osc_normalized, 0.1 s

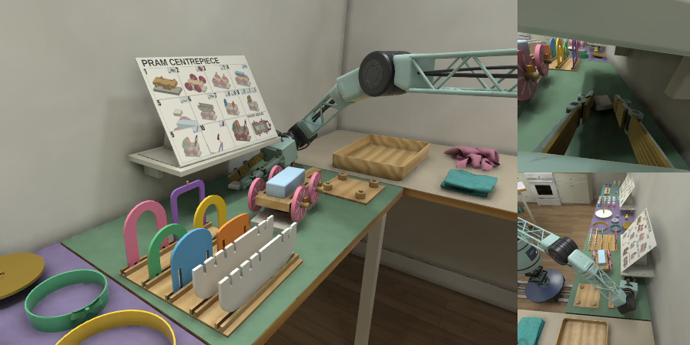R 1032 -129 31, 15 93 -32, 99 -16 0, 50. Base. Camera 302 731 462, 57 -75 -34, -80 -61 0

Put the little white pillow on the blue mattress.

[-0.004, -0.045, 0.045, -0.011, -0.009, -0.001, 0.62, 0.000, 0.000, 0.000]
